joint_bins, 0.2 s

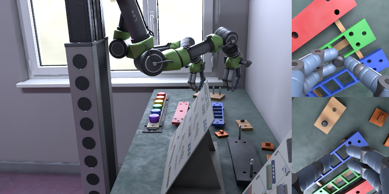R joints -28 11 96 15 -71 157, 517 46 188, -1 -1 -100, -63 -77 2, 18, tips 0 -18 145, 12 17 146, -12 17 146. L joints -6 -23 119 -32 -72 -124, 363 246 127, 0 -1 -100, 69 72 -1, 9, tips 0 13 145, 12 -12 147, -12 -13 146. Torso joints 708. Base. Camera 344 -1293 557, -16 94 -29, 99 15 -5

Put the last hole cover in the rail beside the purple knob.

130 140 86 128 159 126 38 128 128 128 128 128 128 128 128 128 141 123 128 128 132 130 0 128 128 128 128 128 128 128 128 128 128 128 128 128
